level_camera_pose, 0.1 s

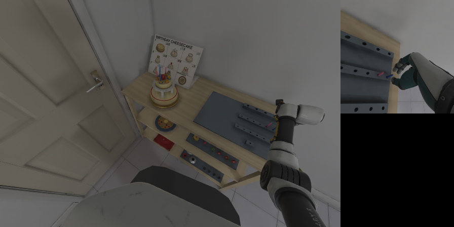R 616 600 369, 0 100 0, 77 0 63, 15, tips 15 32 124, 23 62 126, 6 62 125, -10 40 66, -22 39 60. Base. Camera 695, 0 80 59, 100 0 0
R654650342500600500577500563015t500500500i500500500m500500500r500500500l500500500 B500500500

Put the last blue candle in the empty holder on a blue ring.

R654652342500600500577500563015m500499500r500500499
